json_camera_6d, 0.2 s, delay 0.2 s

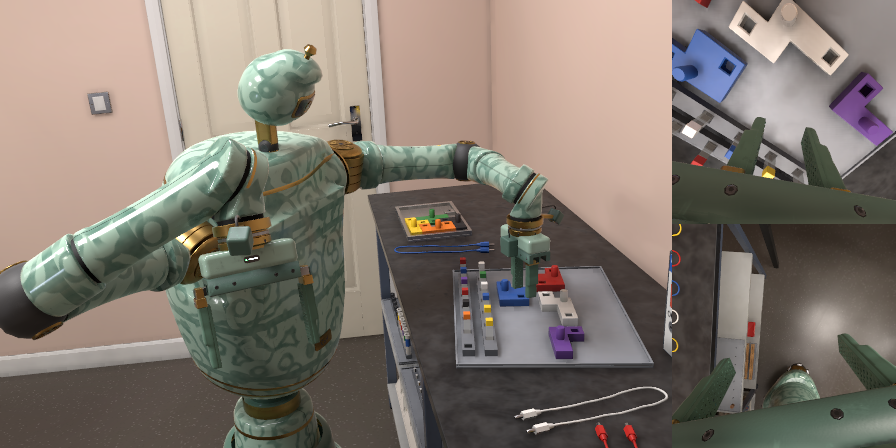R -86 146 828, 19 98 4, -93 19 -30, 110. L 382 127 1395, 8 94 33, 28 29 -91, 40. Base. Camera 702, -9 -94 -33
{"right": {"position": [-0.086, 0.146, 0.828], "rotation": [0.304, -0.021, -0.953, -0.935, 0.188, -0.302], "gripper": 0.110}, "left": {"position": [0.382, 0.127, 1.395], "rotation": [0.955, -0.167, 0.243, 0.284, 0.293, -0.913], "gripper": 0.040}, "base": [0.000, 0.000, 0.000]}

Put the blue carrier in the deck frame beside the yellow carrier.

{"right": {"position": [-0.086, 0.146, 0.828], "rotation": [0.304, -0.021, -0.953, -0.935, 0.188, -0.302], "gripper": 0.110}, "left": {"position": [0.382, 0.128, 1.395], "rotation": [0.956, -0.166, 0.243, 0.284, 0.292, -0.913], "gripper": 0.040}, "base": [-0.014, 0.022, 0.006]}
